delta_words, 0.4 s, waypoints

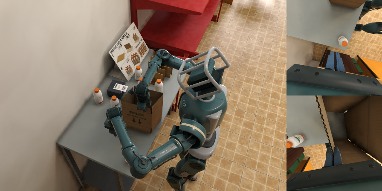R -6 1296 935, 7 99 9, 31 -11 94, 3. L -163 1272 744, 0 100 0, 92 0 -39, 5. Base. Camera 2432, -1 78 63, 100 1 0

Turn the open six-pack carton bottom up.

R left 1 down 3 tipaway 0 close 3 L right 0 open 2
